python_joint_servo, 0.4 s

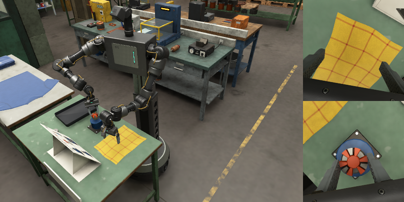R joints 60 47 -105 123 -44 -43 99, 371 -208 142, 23 24 -94, 73 -69 0, 53. L joints 26 -8 -19 78 5 -105 16, 552 96 152, 0 0 -100, 0 -100 0, 110. Torso joints 945. Base. Camera 1362 889 1289, -70 -39 -60, -46 89 -4
right.servo_j([1.050, 0.815, -1.834, 2.141, -0.763, -0.742, 1.733])
right.gripper.move(0.053)
left.servo_j([0.461, -0.142, -0.325, 1.357, 0.084, -1.839, 0.273])
left.gripper.move(0.110)
torso.move(0.945)
base.move(0.000, 0.000, 0.000)

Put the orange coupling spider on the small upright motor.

right.servo_j([1.046, 0.816, -1.834, 2.141, -0.758, -0.745, 1.728])
right.gripper.move(0.072)
